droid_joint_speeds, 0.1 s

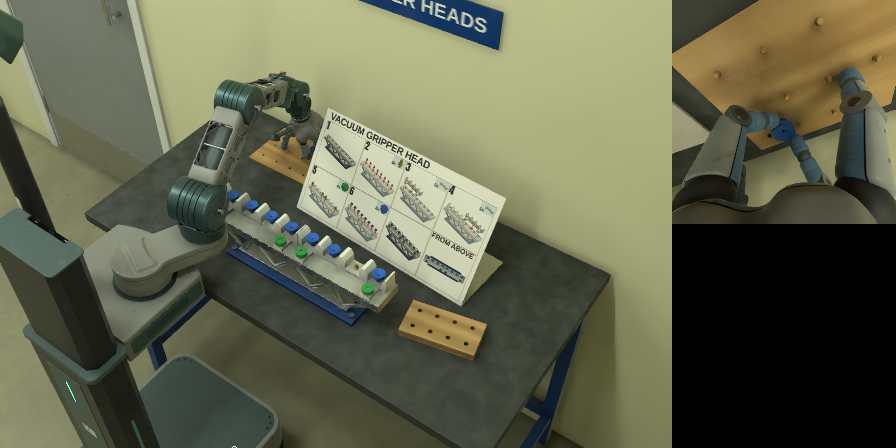R joints 25 -37 50 75 5 38 -12, 753 24 32, 28 0 -96, 90 35 26, 26, tips 0 -22 157, 98 0 156, 0 23 157, -100 0 155. Torso joints 591. Base. Camera -648 -1170 1579, 55 44 -71, 60 -80 -3

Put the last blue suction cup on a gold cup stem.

[0.00, 0.00, 0.01, 0.00, 0.00, 0.00, 0.00, 0.93, 0.000, 0.000, 0.000, 0.000, 0.000, 0.000, 0.000, 0.000, 0.000, 0.000, 0.000, 0.000, 0.000, 0.000, 0.000, 0.00]
